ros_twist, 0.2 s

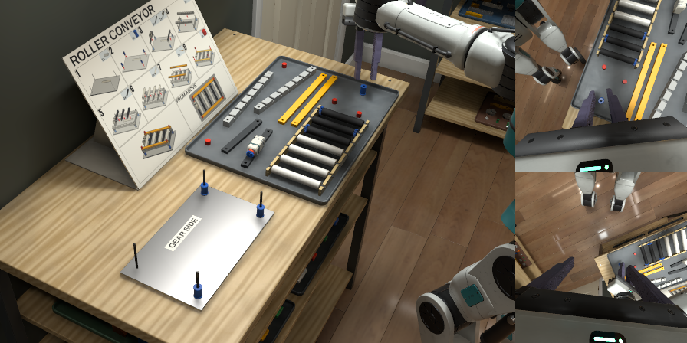R 440 32 1103, 0 0 -100, 0 100 0, 128. L 510 162 889, -31 18 -93, 50 87 0, 28. Base. Camera -530 1118 1732, 65 -41 -64, -51 -86 4

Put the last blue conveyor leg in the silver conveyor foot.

right_twist: {linear: {x: 0.000, y: 0.000, z: 0.000}, angular: {x: 0.00, y: 0.00, z: 0.00}}
right_gripper: {position: 0.128}
left_twist: {linear: {x: 0.031, y: -0.053, z: -0.031}, angular: {x: 0.00, y: 0.00, z: 0.00}}
left_gripper: {position: 0.028}
cmd_vel: {linear: {x: 0.000, y: 0.000}, angular: {z: 0.00}}
